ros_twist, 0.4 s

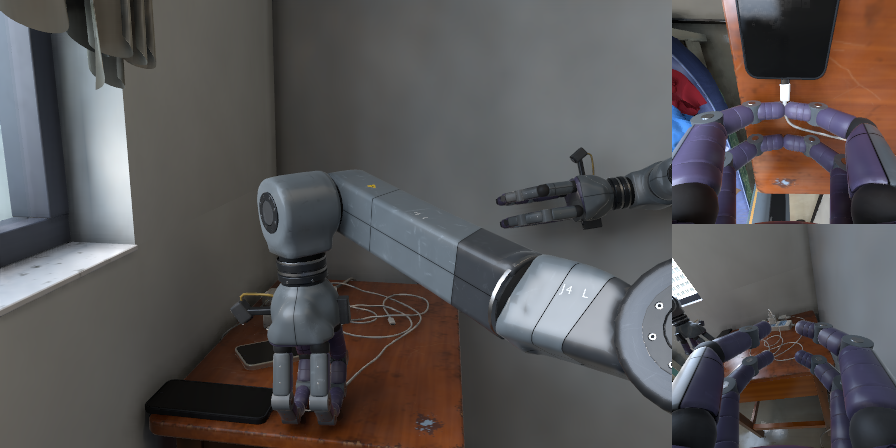R 564 -48 926, 62 76 -18, 71 -65 -27, 29, tips 22 -25 176, 22 24 176, -22 24 176, -22 -24 176. L 429 465 744, -6 -6 -100, 70 -71 0, 0, tips 22 9 157, 22 -8 157, -22 -8 157, -22 8 157. Camera -128 812 1132, 81 -55 -21, -56 -83 0

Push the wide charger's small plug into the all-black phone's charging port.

right_twist: {linear: {x: 0.000, y: 0.000, z: 0.000}, angular: {x: 0.00, y: 0.00, z: 0.00}}
right_gripper: {position: 0.030}
right_thumb: {thumb_x: 0.000, thumb_y: 0.000, thumb_z: 0.000}
right_index: {index_x: 0.000, index_y: 0.000, index_z: 0.000}
right_middle: {middle_x: 0.000, middle_y: 0.000, middle_z: 0.000}
right_ring: {ring_x: 0.000, ring_y: 0.000, ring_z: 0.000}
left_twist: {linear: {x: 0.013, y: 0.012, z: -0.001}, angular: {x: 0.00, y: 0.00, z: 0.00}}
left_gripper: {position: 0.000}
left_thumb: {thumb_x: 0.000, thumb_y: -0.019, thumb_z: -0.013}
left_index: {index_x: 0.000, index_y: 0.028, index_z: -0.020}
left_middle: {middle_x: 0.000, middle_y: 0.027, middle_z: -0.018}
left_ring: {ring_x: 0.000, ring_y: -0.026, ring_z: -0.018}
